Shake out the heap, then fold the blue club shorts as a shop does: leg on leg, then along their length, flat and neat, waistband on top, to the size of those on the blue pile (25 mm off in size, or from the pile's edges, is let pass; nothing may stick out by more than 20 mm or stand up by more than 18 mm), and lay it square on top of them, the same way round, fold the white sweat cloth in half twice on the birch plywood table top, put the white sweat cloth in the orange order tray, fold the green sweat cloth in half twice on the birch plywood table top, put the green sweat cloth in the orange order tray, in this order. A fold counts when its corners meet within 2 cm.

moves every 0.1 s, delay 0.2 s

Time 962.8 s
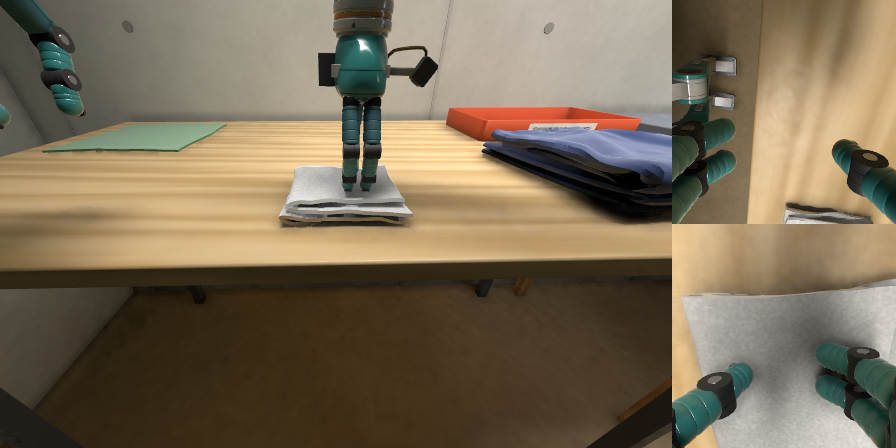C532 R506527333499600500505500400040t500471645i512528646m488528646e575465303 L439502305508600495489506599062t500540646i512461647m488461647e373448265 E500532

hold
hold
Rt500499500
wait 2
B499500500
B498500500
B496500500
B495500500
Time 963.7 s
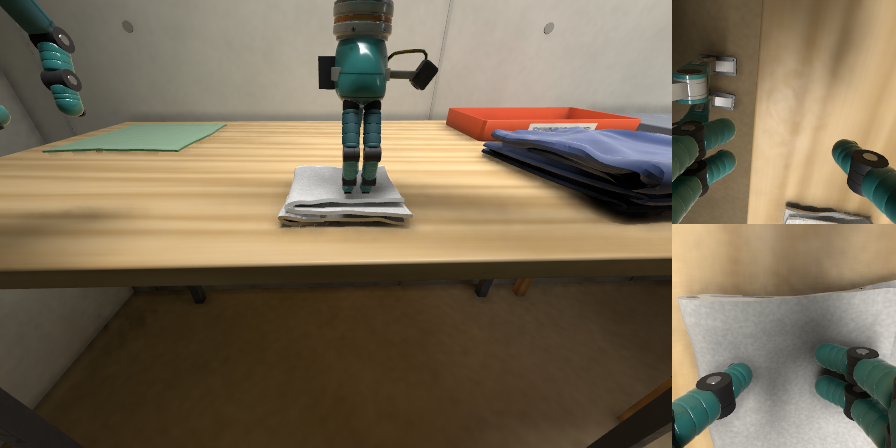C532 R506528332499600500505500400040t500471645i512528646m488528646e575465303 L439503305508600494489506599062t500540646i512461647m488461647e373448265 E500532

B493500500
Ri500501501m500501501 B492500500
B491500500
B491500500
B490500500
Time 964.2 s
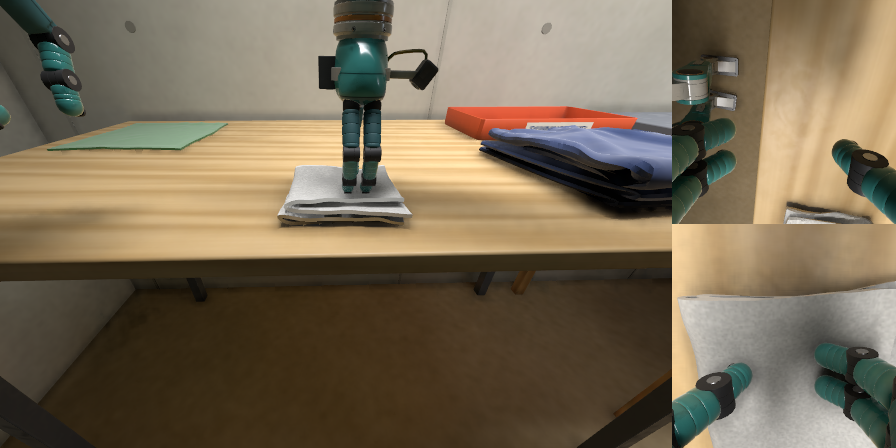C532 R506530332499600500503500400040t500471645i512528647m488527647e575467301 L439505306508600494491506599062t500540646i512461647m488461647e372450266 E500532

Rm500502500 B490500500
B490500500
Ri500502500 B490500500
B490500500
B491500500
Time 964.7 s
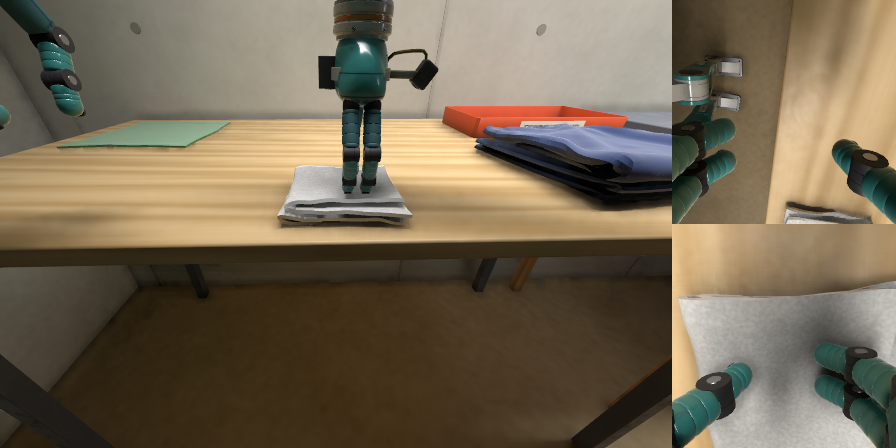C532 R506534331499600500504500400040t500471645i512527647m488528647e575471300 L439509304508600494490506599062t500540646i512461647m488461647e372454265 E500532

Rm500502500 B493500500
B494500500
B495500500
hold
Rt500500501 B499500500
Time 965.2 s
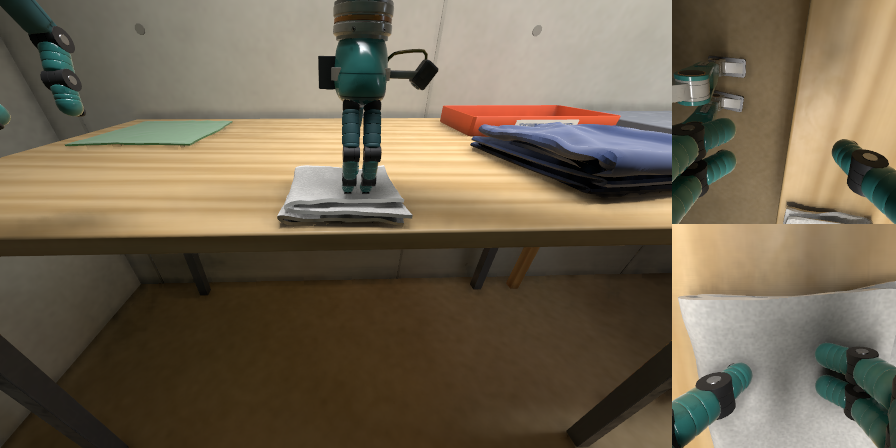C532 R508532331499600500504500400040t500471645i512528647m488528647e577469301 L441506304508600494490506599062t500540646i512461647m488461647e374452265 E500532

B499500500
B498500500
B496500500
B494500500
Rt500499500 B493500500
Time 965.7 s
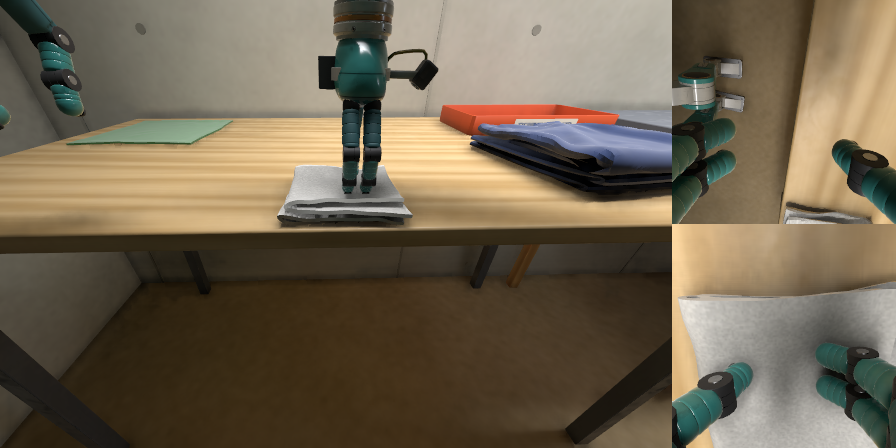C532 R506532333499600500505500400040t500471646i512528647m488528646e575469304 L439507306508600494489506599062t500540646i512461647m488461647e373452266 E500532

B492500500
Rt500499499 B491500500
B490500500
Ri500501500 B490500500
Rm500501501 B490500500
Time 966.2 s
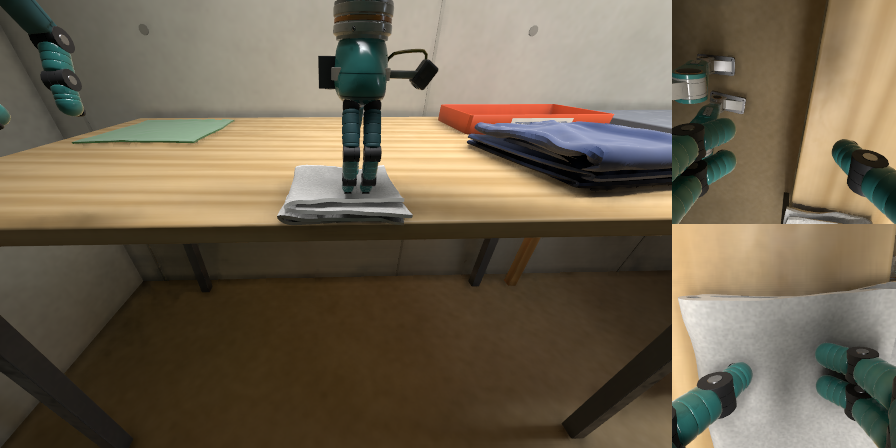C532 R507530329499600500504500400040t500471646i512528647m488528646e576467299 L440505302508600494490506599062t500540646i512461647m488461647e374450263 E500532

B491500500
B492500500
Ri500502500m500501500 B493500500
B495500500
B497500500
